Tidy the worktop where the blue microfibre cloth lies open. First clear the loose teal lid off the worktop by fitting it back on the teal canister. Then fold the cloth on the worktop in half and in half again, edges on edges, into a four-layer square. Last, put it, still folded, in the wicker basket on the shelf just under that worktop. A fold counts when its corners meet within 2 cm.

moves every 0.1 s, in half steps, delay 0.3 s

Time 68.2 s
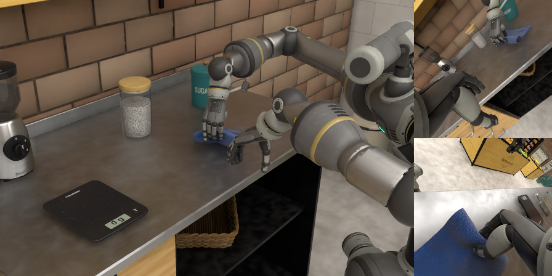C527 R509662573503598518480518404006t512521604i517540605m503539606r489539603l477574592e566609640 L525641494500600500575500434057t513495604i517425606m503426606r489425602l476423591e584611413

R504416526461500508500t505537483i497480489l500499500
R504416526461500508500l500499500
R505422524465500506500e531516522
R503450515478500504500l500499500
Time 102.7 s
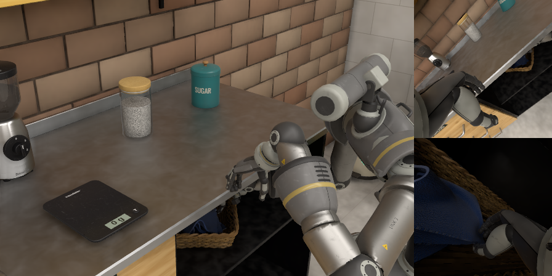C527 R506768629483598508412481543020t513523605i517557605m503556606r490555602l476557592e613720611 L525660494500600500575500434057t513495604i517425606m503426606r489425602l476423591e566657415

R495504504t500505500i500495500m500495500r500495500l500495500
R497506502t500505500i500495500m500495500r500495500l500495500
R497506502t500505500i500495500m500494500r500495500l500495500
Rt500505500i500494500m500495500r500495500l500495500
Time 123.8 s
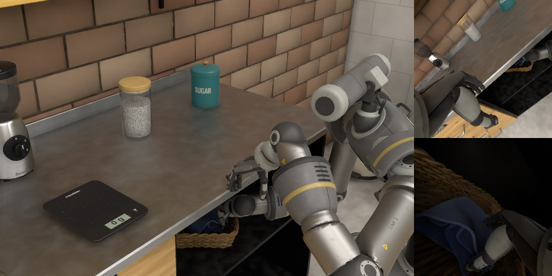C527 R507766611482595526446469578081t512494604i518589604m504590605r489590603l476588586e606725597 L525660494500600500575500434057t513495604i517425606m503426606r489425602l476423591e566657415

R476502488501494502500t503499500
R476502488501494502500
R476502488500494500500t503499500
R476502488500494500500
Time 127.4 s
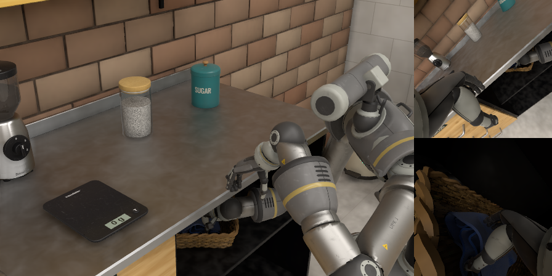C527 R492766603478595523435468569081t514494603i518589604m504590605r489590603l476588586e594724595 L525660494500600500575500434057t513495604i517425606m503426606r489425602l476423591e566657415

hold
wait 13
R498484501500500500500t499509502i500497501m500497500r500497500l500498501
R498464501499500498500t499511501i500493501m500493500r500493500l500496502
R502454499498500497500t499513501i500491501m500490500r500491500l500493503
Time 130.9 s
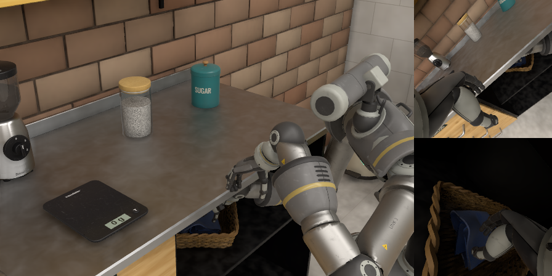C527 R501754597492599507425489565033t512517604i517562605m503562605r489562603l477564592e599724600 L525660494500600500575500434057t513495604i517425606m503426606r489425602l476423591e566657415

R501540487515486494500
R500532493508492497500
R500528497e498500504
R500524500
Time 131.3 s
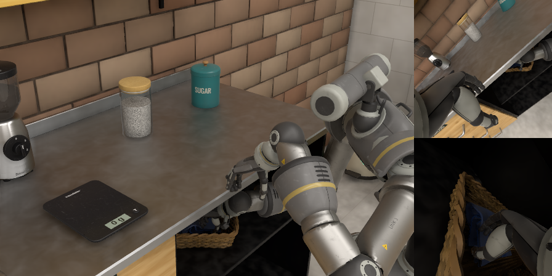C527 R502764594496597522415485550033t512517604i517562605m503562605r489562603l477564592e599724600 L525660494500600500575500434057t513495604i517425606m503426606r489425602l476423591e566657415

R500514500
hold
hold
R498508501500500500500t501502500i500499500m500498500r500497500l500499500
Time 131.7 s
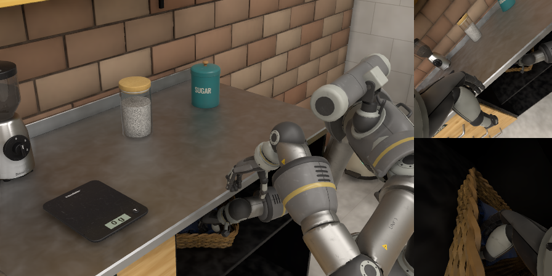C527 R501769593495597524413484547033t512516604i517562605m503562605r489562603l477564592e598724600 L525660494500600500575500434057t513495604i517425606m503426606r489425602l476423591e566657415

R497506502501500502500t501505500i500496500m500495500r500494500l500496500
R495506504501500504500i500496500r500494500l500496500
R495506504502500506500t501505500i500496500m500495500r500494499l500495500
R497506502504500505500t501504500i500496500m500495500r500494499l500495500
R497506502504500505500t500504500i500496500m500496500r500494500l500495500
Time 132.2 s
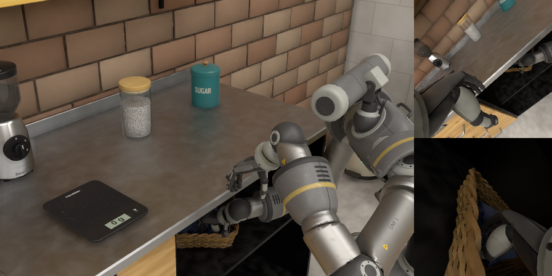C527 R501769593495597525414483547028t512519604i517560605m503559605r489559603l477562592e598724600 L525660494500600500575500434057t513495604i517425606m503426606r489425602l476423591e566657415

R495506504503500508500t501504500i500496500m500495500r500495500l500495500
R497506502503502508500t501504500i500496500r500495500l500494500
R497504502t501504500i501496500m501496500r500494500l500494500
R497504502501500502500t501504500i501496500m501496500r500494500l500494500
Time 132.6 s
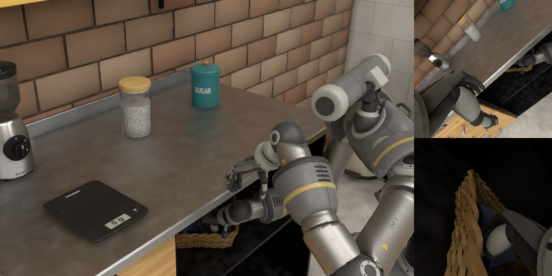C527 R500769594490596527414478547019t512523604i517554605m503554605r489552602l477555592e598724600 L525660494500600500575500434057t513495604i517425606m503426606r489425602l476423591e566657415

R497504502501500502500t500504500i500496500m500496500r500494499l500494500
R498504501t500505500i500496500m500496501r500493499l500494500
Rt500505500i500496500m500496501r500494500l501494500
Rt500505500i500495500m500496500r501495500l501495500
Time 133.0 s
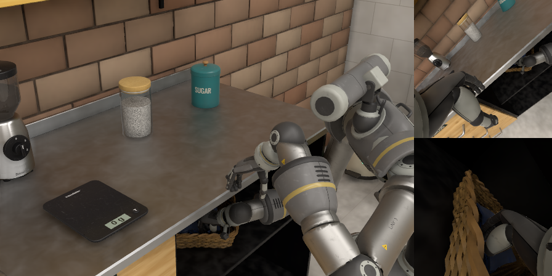C527 R499769595487595529415474547009t513528604i518549605m504549605r489546603l476548592e599724599 L525660494500600500575500434057t513495604i517425606m503426606r489425602l476423591e566657415

Rt500506500i500495500m500494500
Rt500507499i500494499m500499499
R506500501496498495500t500509499i500494498
R508492501495498494500t501512497i499495498m501496498
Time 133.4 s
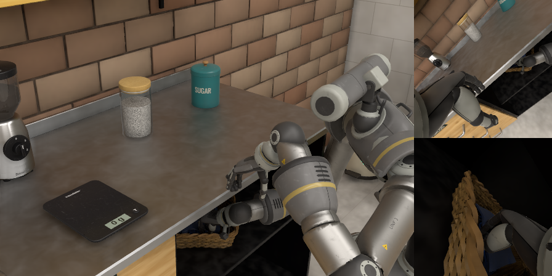C527 R498768595487595530416474547002t512531605i518545606m503547606r489540603l477541592e598724599 L525660494500600500575500434057t513495604i517425606m503426606r489425602l476423591e566657415

R510488503494498492500t502523490i498488495m501492497
R511486502494498492500t504533481i497481491m501489496
R514490505494496492500t505536478i498478490m500489495
R516492505495494494500i498479490
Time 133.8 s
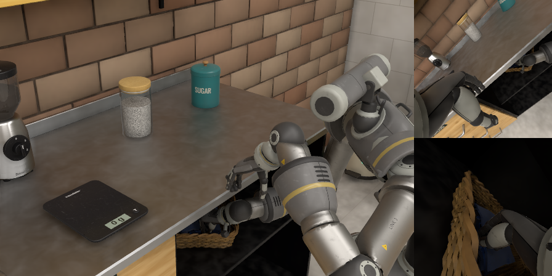C527 R499767595489596528414477546000t512534606i518545606m504545605r490539603l477540592e599724600 L525660494500600500575500434057t513495604i517425606m503426606r489425602l476423591e566657415

R516494505495494496500
R516496505495494496500
R519498506494494495500i498478489
R518500504495494496500
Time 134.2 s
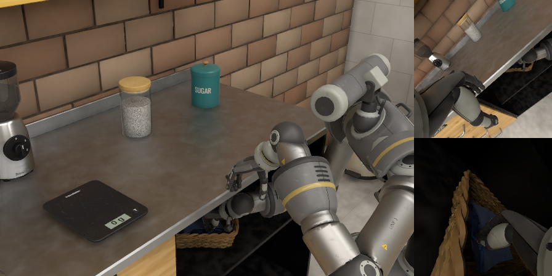C527 R503765595493597523412483544000t512537604i518544606m501543605r490539603l477540592e601723603 L525660494500600500575500434057t513495604i517425606m503426606r489425602l476423591e566657415

R510500503496496498500
hold
hold
hold
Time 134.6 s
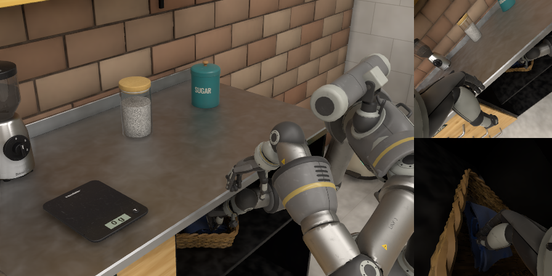C527 R506765596495598519409487540000t512537604i518544606m501543605r490539603l477540592e604722607 L525660494500600500575500434057t513495604i517425606m503426606r489425602l476423591e566657415

R500486497498502501500
R500474493497504500500
R500470490496506501500
R500470490496506501500e494500499
R500470490496506501500
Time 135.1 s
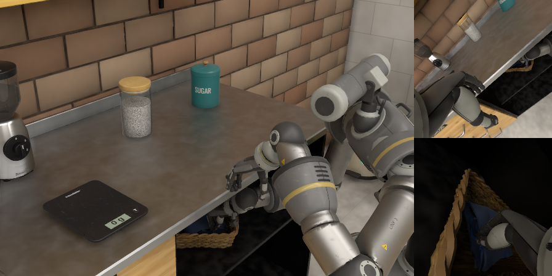C527 R506764596495598518410488541000t512537604i518544606m501543605r490539603l477540592e604722607 L525660494500600500575500434057t513495604i517425606m503426606r489425602l476423591e566657415

R500470490496506501500
R500482493
hold
R500498500
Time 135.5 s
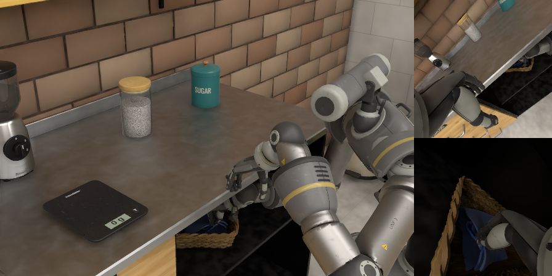C527 R506757594495599516411489545000t512537604i518544606m501543605r490539603l477540592e603722607 L525660494500600500575500434057t513495604i517425606m503426606r489425602l476423591e566657415

hold
hold
Rm502504500r500507500l499504500
Rm501507500r501507500l499506501
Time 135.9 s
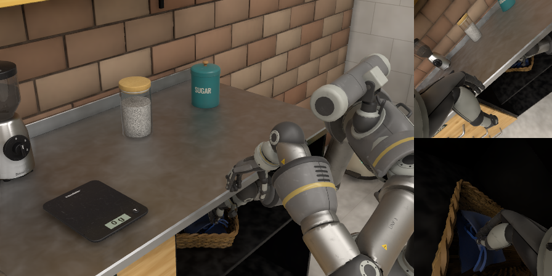C527 R506755593495599514412489547000t512537604i518544606m501543605r490539602l477540592e603722606 L525660494500600500575500434057t513495604i517425606m503426606r489425602l476423591e566657415

Rm501507500r501507500l496512503
Rm502508500r501507500l497513502
Rm502509501r500508500l498513501
Rm501510501r500509501l501510500
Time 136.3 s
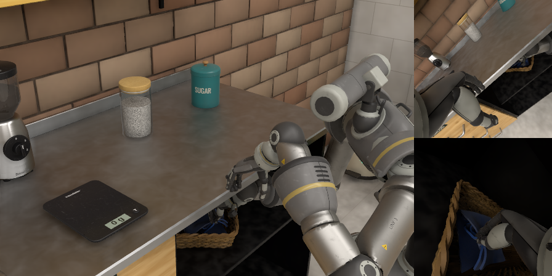C527 R506755593495599514412489547000t512539604i518545606m502547605r490544602l476543592e603722606 L525660494500600500575500434057t513495604i517425606m503426606r489425602l476423591e566657415

Rm500510501r500510501l502509499
Rm500510500r500511501l502510498
Rm500510499r499510500l502513497
Rm500509499r499510500l502512497
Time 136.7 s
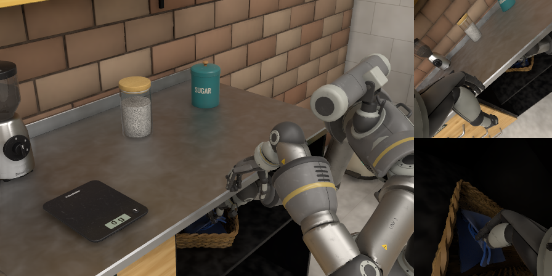C527 R506755593495599514412489547000t509553597i517535603m504562606r491553603l474559595e603722606 L525660494500600500575500434057t513495604i517425606m503426606r489425602l476423591e566657415

Rr499510499
Rr500511499
Rm500501500l500502500
hold
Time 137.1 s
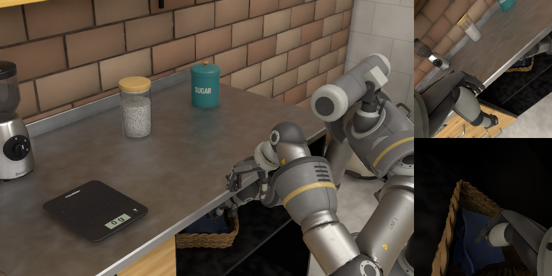C527 R506755593495599514412489547000t509557593i517534602m503574606r490566603l476573592e603722606 L525660494500600500575500434057t513495604i517425606m503426606r489425602l476423591e566657415

Rl500501500
Rt506499502i500501500m500494500r500494500l498501500
Rt505477510i500506502m500489500r499487500l496496501
Rt507477509i500506501m499491501r497488500l498486503
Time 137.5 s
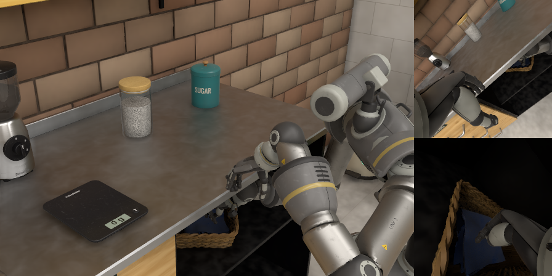C527 R506755593495599514412489547000t510558593i517534602m503576605r490577602l477577591e603722606 L525660494500600500575500434057t513495604i517425606m503426606r489425602l476423591e566657415

Rt506468511i500506502m500486497r499486498l498486503
Rt506462509i500507501m501486496r500486497l500486501
Rt506462507i500507501m501487495r501487496l502487500
Rt505463500i500507501m500487494r501487495l504488499
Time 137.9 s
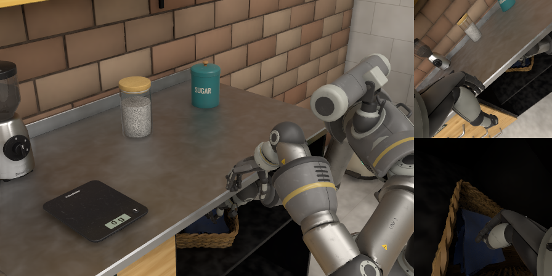C527 R506755593495599514412489547000t509547598i517534601m503567606r488566602l474571593e603722606 L525660494500600500575500434057t513495604i517425606m503426606r489425602l476423591e566657415

Rt499470494i500507501m500488493r502488494l505488498
Rt498479495i500509502m500489493r502489493l505489497
Ri500510502m501490492r502489493l504489496
Rt500496499i501510502m501490491r501490492l504489495
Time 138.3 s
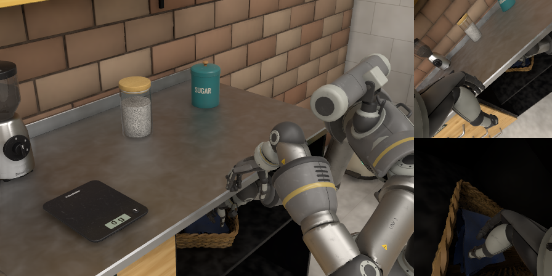C527 R506755593495599514412489547026t515506607i517541602m504550600r489549598l476553594e603722606 L525660494500600500575500434057t513495604i517425606m503426606r489425602l476423591e566657415

Ri501510502m501491491r502491491l504490494
Ri501510501m500492490r501492491l505490494
Ri500507500m500493490r501493490l504492494
R497504500499496498500m500494490r501493490l503494495
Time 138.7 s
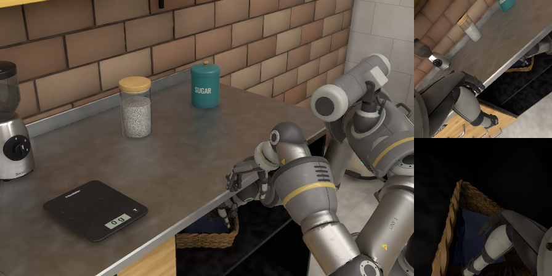C527 R506755593495599514412489547046t513486602i517553604m505535589r491534589l481538589e603722606 L525660494500600500575500434057t513495604i517425606m503426606r489425602l476423591e566657415

R493508497498488494500m500495490r501494490l502497496e498500497
R488514494496476491500m500498492r500496490l502499497e497502490
R483520490495466489500m500500494r500498492l502499497e497504485
R479520491494460492500m500501495r500500494l502499497e494504485
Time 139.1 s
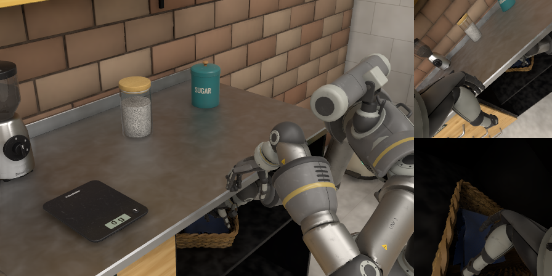C527 R506755593496599514412490546046t513485602i518562605m505526577r493524576l485527582e603722606 L525660494500600500575500434057t513495604i517425606m503426606r489425602l476423591e566657415

R474518492493458497500m500501496r500501495l502499497e495506484
R474514492494460502500m500502496r500501495l502500497e495504484
R478510494494466505500m500502496r500501495l502500497e495504486
R483504497496476505500m500502496r500501496l502500497e497502490
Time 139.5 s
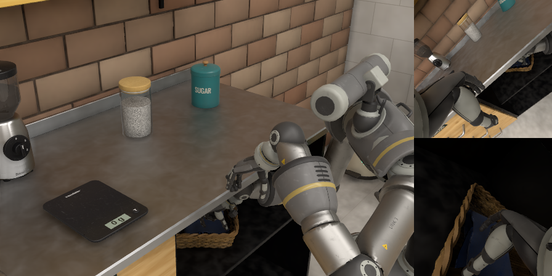C527 R503759591500599510403497525046t513485602i517563605m505524567r493521566l485524577e601723603 L525660494500600500575500434057t513495604i517425606m503426606r489425602l476423591e566657415

R490502500498488504500m500502496r500502496l501500496e498502494
Rm500502497r499502496e500500497
R500500500m500503497r499502497l501500496
R500500500500500500500m500503497r499502497l502500496
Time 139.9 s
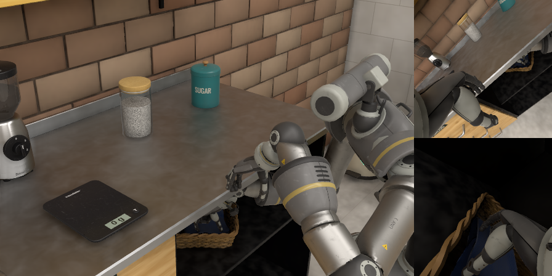C527 R498761590496600506400496500047t513485602i517563605m505527562r493523560l486523573e601724600 L525660494500600500575500434057t513495604i517425606m503426606r489425602l476423591e566657415

Rm500503497r500502497l502500496
R502504499502498499500m500503497r500503497l502500496
R506518495509492499500m500503497r500503497l501500496
R510532493513486498500r499503497l501500496
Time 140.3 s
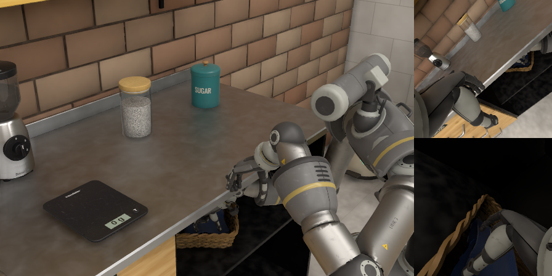C527 R497761590495600505400495499049t513485602i517563605m505530557r492526555l486523567e600724600 L525660494500600500575500434057t513495604i517425606m503426606r489425602l476423591e566657415

R508532494509490499500r499503498l501501496
R503524498r499502498l501501496
R502522499l501501496
R500518500l501501496
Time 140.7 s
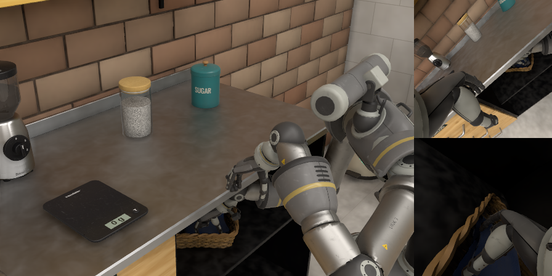C527 R499765589495599511400496492050t513485602i517563605m505534553r492530550l486523563e601724601 L525660494500600500575500434057t513495604i517425606m503426606r489425602l476423591e566657415

R500510500l501501496
R500504500l500501496
Rl500501497
Rl500502497
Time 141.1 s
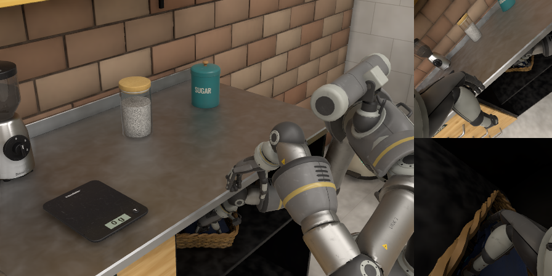C527 R499769589495599511400496491051t513485602i517563605m505534553r491531549l485524558e601724600 L525660494500600500575500434057t513495604i517425606m503426606r489425602l476423591e566657415

Rl500502497
R500504500502500499500l500502497
R500506500l500502497
Rl500502497
Rl500502497
Rl500502497
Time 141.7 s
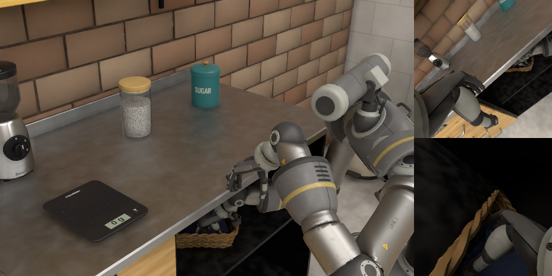C527 R499769589495599512400496491051t513485602i517563605m505534553r491531549l484527552e601724600 L525660494500600500575500434057t513495604i517425606m503426606r489425602l476423591e566657415

Rl500502497
Ri500508500l500502498
Ri500514500l500502498
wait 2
Ri500506500
hold
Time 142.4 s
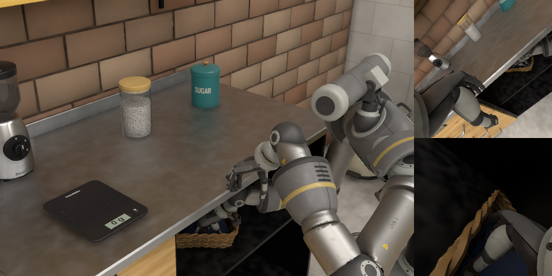C527 R499770589495599512400496491053t513485602i517568605m505534553r491531549l482531546e601724600 L525660494500600500575500434057t513495604i517425606m503426606r489425602l476423591e566657415

Ri501505500
Ri501505500
hold
Ri500504500
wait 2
R500500500
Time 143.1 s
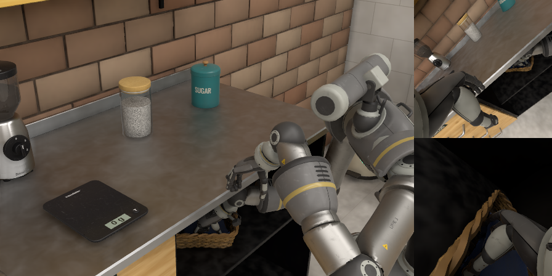C527 R499770589496599512400497491059t513485602i517581606m505534553r491531549l482532546e601724600 L525660494500600500575500434057t513495604i517425606m503426606r489425602l476423591e566657415

R506484501
R507468503499500498500
R504460512497504500500
R498464524493510500500
R488480538488516501500
R479494550487520502500
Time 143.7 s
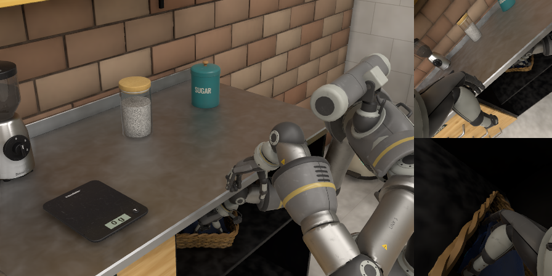C527 R500766589496599512400497492060t513485602i517582605m505534553r491531549l482532546e602724601 L525660494500600500575500434057t513495604i517425606m503426606r489425602l476423591e566657415

R478506548488520501500
R483512537490518500500
R491518521
R497522510498504501500
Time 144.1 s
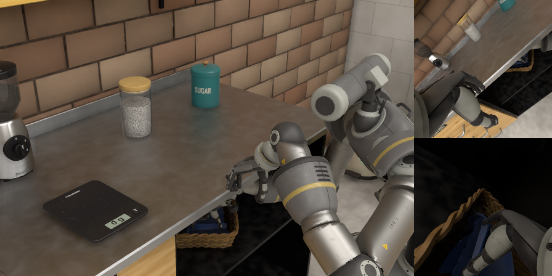C527 R498762596496600505400496502060t513485602i517582605m505534553r491531549l482532546e600723603 L525660494500600500575500434057t513495604i517425606m503426606r489425602l476423591e566657415

R500524503
R500524500
R495516504500506500500
R490508510499512498500
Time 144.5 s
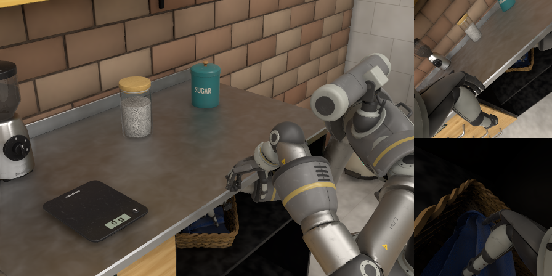C527 R495765601496600501401496511060t513485602i517582605m505534553r491531549l482532546e598723602 L525660494500600500575500434057t513495604i517425606m503426606r489425602l476423591e566657415

R485506513500514497500
R485506516500514497500
R486506518502516499500
R486506518502516499500
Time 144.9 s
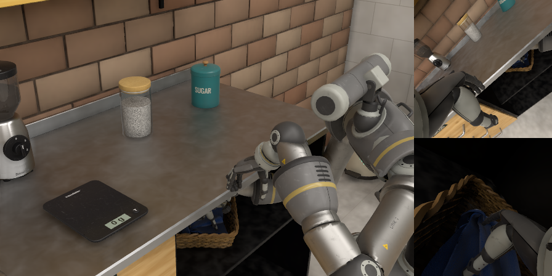C527 R494767602495600500401495515061t513485602i518582605m505534553r491531549l482532546e598723601 L525660494500600500575500434057t513495604i517425606m503426606r489425602l476423591e566657415

R485506516499516498500
R487502517499514498500
R494488512500510497500
R502474503
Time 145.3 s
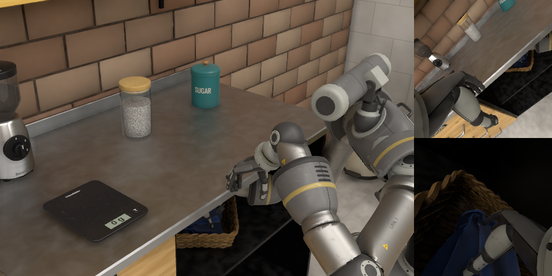C527 R491768605495600501403495525061t513485601i518582605m505534553r491531549l482532546e594723598 L525660494500600500575500434057t513495604i517425606m503426606r489425602l476423591e566657415

R511464495502500499500
R521464488501498502500
R531470475501496504500
R541478465502496506500e550508501
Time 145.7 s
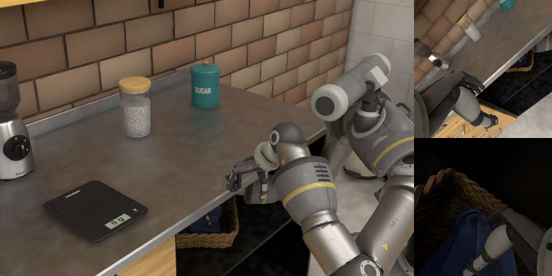C527 R489765608496600501405496532061t513485602i518582605m505534553r491531549l482532546e592723597 L525660494500600500575500434057t513495604i517425606m503426606r489425602l476423591e566657415

R545482460503496508500e554504513
R543484464502496506500
R526490478501496504500
R509498491
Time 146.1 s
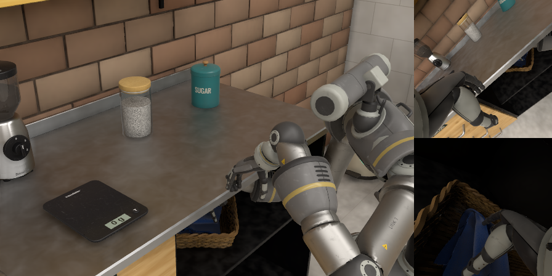C527 R496758603493600502405493530060t513485602i517582605m505534553r491531549l482532546e599724597 L525660494500600500575500434057t513495604i517425606m503426606r489425602l476423591e566657415

hold
hold
hold
R507504500503504500500t500506502i500498500m500497513r500497513l502497510
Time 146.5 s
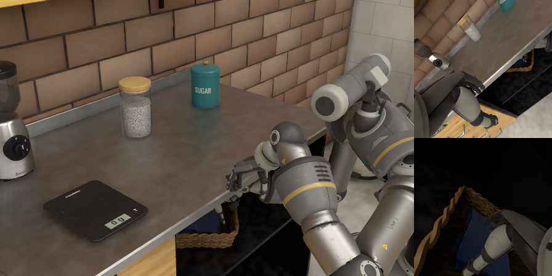C527 R501756598490599503404489527060t513485602i517582605m505534553r491531549l482532546e606725598 L525660494500600500575500434057t513495604i517425606m503426606r489425602l476423591e566657415

R513506498507506503500t499509503i500495500m499510543r499509542l500505534
R518508497508506504500t500511502i500492500m499525549r498528550l494530544e521502492
R516510498507508503500t500511501i500491500e520500500
R516510498507508503500t500511500i500490500e518500502
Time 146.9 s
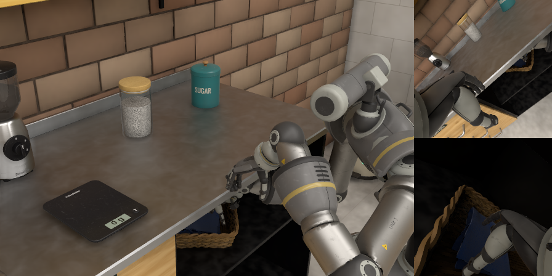C527 R502757598489599504405489529055t513488603i517581605m505531562r492528558l483529552e607725597 L525660494500600500575500434057t513495604i517425606m503426606r489425602l476423591e566657415

R516508498508508504500t500511500i500489500e519500499
R516508498508506504500t500511500i500489500l500501500e519498499
R516508498507506503500t500511500i500495500e517498500
R518510497507508503500t500511500i500495500e516500501
